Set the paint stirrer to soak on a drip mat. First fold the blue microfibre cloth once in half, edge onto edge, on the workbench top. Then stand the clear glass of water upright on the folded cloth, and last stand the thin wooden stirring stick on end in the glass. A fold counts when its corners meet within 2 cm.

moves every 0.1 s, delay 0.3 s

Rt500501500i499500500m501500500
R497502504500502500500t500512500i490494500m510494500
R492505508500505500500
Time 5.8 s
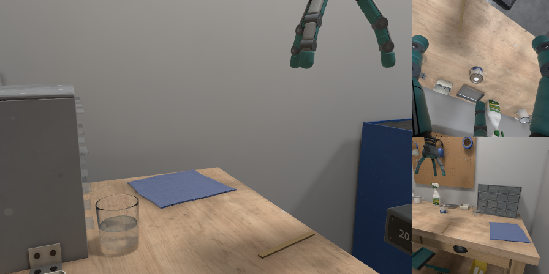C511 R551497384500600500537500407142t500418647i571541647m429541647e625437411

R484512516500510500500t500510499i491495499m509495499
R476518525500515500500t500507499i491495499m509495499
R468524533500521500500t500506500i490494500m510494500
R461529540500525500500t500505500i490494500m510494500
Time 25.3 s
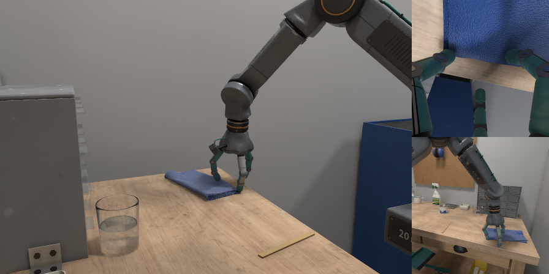C511 R524578490496599515474485595077t500453647i541524647m460523647e579465451

R499487499
R493479495498500500500
R485474489496500499500
R476474483493500498500
R471476480492500498500
R471481480491500498500
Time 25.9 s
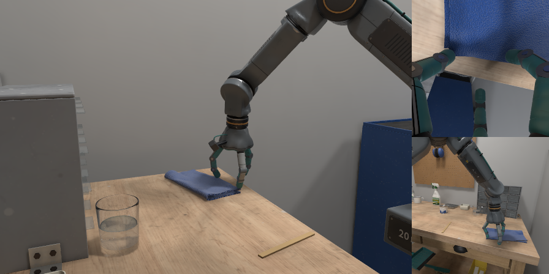C511 R523574489496599513474486596078t500453647i541524647m460523647e580464450

R474485482492500498500
R481489487494500499500
R487492491496500499500
R493495495
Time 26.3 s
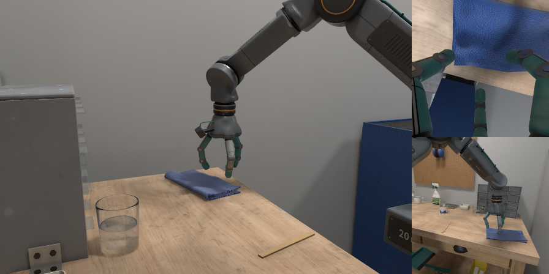C511 R514566482499600504474495596078t500453647i541524647m460523647e576467449

R497497497
hold
hold
hold
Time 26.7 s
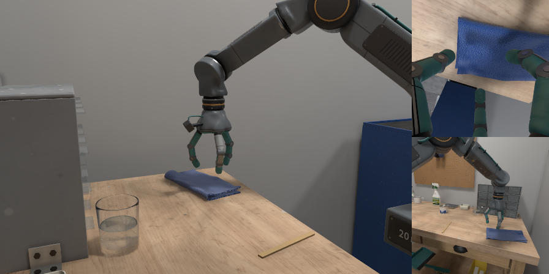C511 R509564479500600500474500597078t500453647i541524647m460523647e574469448

R497495495501496500500t500494500i505503500m495503500
R493490488501492501500t500488500i510506500m490506500
R487482477502485501500
R482477468503480502500i506503500
R475474457504474502500
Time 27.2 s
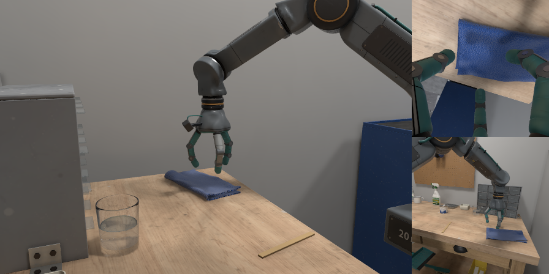C511 R509563478500600500472500596084t500450647i543525647m457525647e574469447

R471476450505470503500
R468480445505468503500
R467484444504467504500
R466489443503467504500
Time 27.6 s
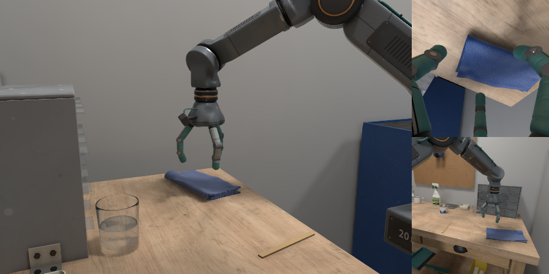C511 R502556467498600504449496586100t500441647i550529647m450529647e573466439

R466493442503468505500
R466495442503468505500
R466496442502468505500
R466496442501468505500
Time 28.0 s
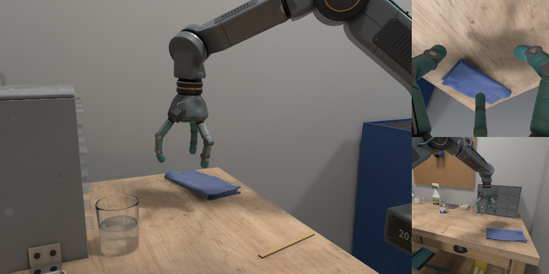C511 R490551448491599506421489560101t500441647i551529647m450529647e569468429

R466496443501468506500
R467496445501469506500
R469497448500471506500
R474501456499476505500
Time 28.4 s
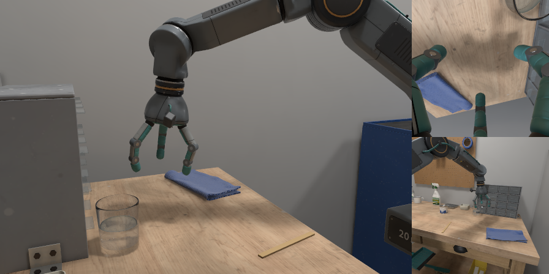C511 R478550427484599504405483525101t500441647i551529647m450529647e564473420

R479506465499482504500
R486509477500489502500
R492510487
R497507494
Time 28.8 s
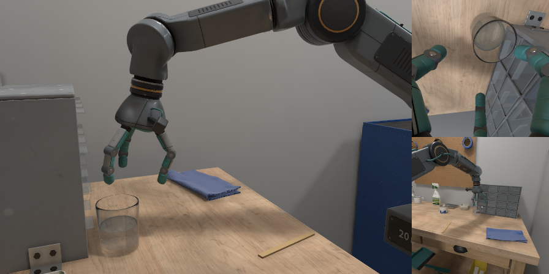C511 R467550410477597498403477493101t500441647i551529647m450529647e559480413

R500504498499500501500
hold
hold
hold
